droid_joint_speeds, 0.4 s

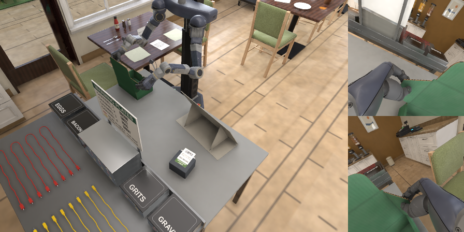R joints 39 36 -58 102 5 -65 100, 620 -148 968, 59 57 -57, 66 -75 -7, 0, tips 15 39 123, 23 52 126, 6 51 124, -10 41 58, -22 40 53. L joints 39 40 -46 88 38 -55 65, 650 163 963, 37 -75 -54, -86 -50 10, 0, tips 15 -39 124, 23 -51 124, 9 -53 125, -10 -40 60, -21 -40 55. Torso joints 552. Base. Camera 1352 1228 2035, -47 -47 -75, -71 71 0

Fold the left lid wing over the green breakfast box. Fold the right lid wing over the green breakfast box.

[0.00, -0.02, 0.00, 0.01, -0.03, -0.01, 0.02, 1.00, 0.000, 0.000, 0.000, 0.000, 0.000, 0.000, 0.000, 0.000, 0.000, -0.001, 0.005, -0.006, -0.001, 0.003, -0.006, 0.00, 0.02, 0.00, -0.02, 0.04, 0.00, -0.03, 1.00, 0.000, 0.000, 0.000, 0.000, 0.000, 0.000, 0.000, 0.000, 0.000, 0.000, -0.002, -0.005, -0.002, -0.003, -0.006, 0.000, 0.000, 0.000, 0.000]
